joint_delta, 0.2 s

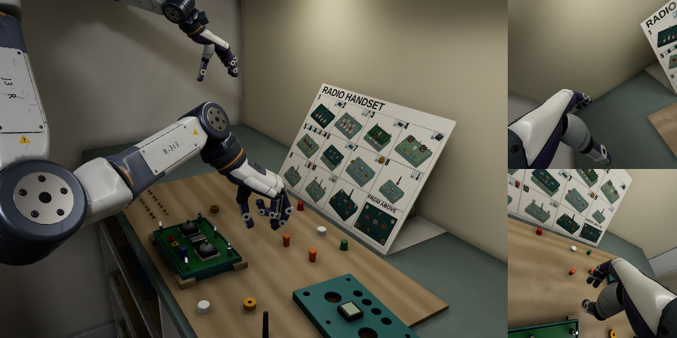R joints -8 43 -13 117 8 -76 62, 442 -362 95, -1 0 -100, 85 -53 -1, 31, tips 15 24 124, 24 69 125, 6 70 125, -10 41 65, -22 39 59. L joints 94 37 -107 90 -122 56 -113, 665 167 268, 0 0 -100, -100 1 0, 96, tips 15 12 123, 21 -106 124, 4 -106 125, -13 -106 122, -28 -104 102. Torso joints 891. Base. Camera 21 -934 509, 53 75 -39, 82 -58 0

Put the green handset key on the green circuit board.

R614545466353649644320500t500500500i500501500m500501500r500500501l500500499 L498499500498500498500500t500500500i500500500 T501 B500500500
